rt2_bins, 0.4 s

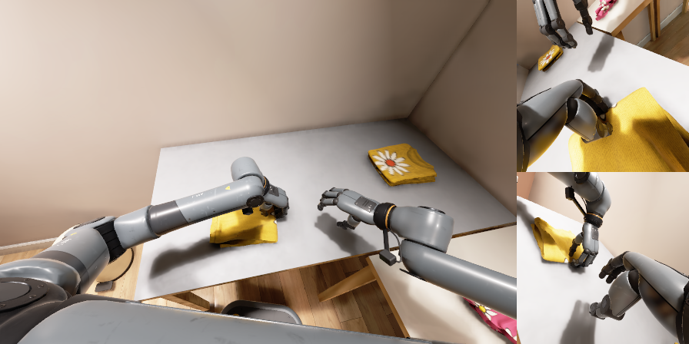R 408 -179 883, 20 21 -96, 64 71 29, 52, tips 17 13 123, 27 81 125, 6 81 124, -16 82 121. L 436 -5 798, -3 13 -99, -19 97 13, 24, tips 17 -28 123, 25 -68 124, 6 -69 124, -14 -66 121. Base. Camera 125 8 1407, 62 7 -78, 11 -99 0

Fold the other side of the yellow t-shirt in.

0 128 128 128 128 128 128 117 128 128 128 128 128 128 128 128 128 128 128 128 128 131 128 137 130 128 233 128 126 128 128 131 128 128 130 128 128 130 128 128 128 128
